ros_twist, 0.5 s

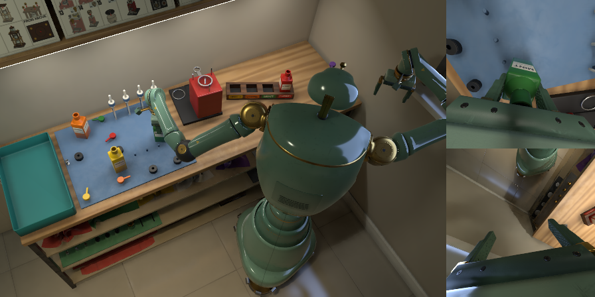R 397 -261 1186, 0 0 -100, 0 100 0, 110. L 94 686 903, 0 0 -100, 95 31 0, 55. Base. Camera -911 89 2451, 53 15 -83, 32 -95 4

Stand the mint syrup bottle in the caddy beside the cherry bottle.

right_twist: {linear: {x: 0.000, y: 0.000, z: 0.000}, angular: {x: 0.00, y: 0.00, z: 0.00}}
right_gripper: {position: 0.110}
left_twist: {linear: {x: 0.003, y: -0.007, z: 0.092}, angular: {x: 0.00, y: 0.00, z: 0.00}}
left_gripper: {position: 0.045}
cmd_vel: {linear: {x: 0.000, y: 0.000}, angular: {z: 0.000}}
